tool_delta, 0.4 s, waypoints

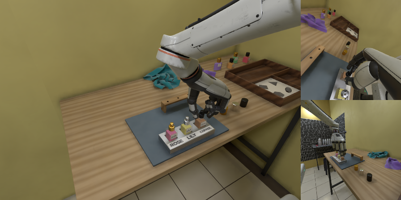R 179 420 502, 0 100 0, 95 0 31, 27, tips 21 43 177, 34 91 178, 9 91 178, -14 57 94, -30 55 85. Camera 513, -2 58 82, 100 3 0

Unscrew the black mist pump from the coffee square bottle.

R500500500500500500490t500502500i500493500m500491500r500500500l500500499
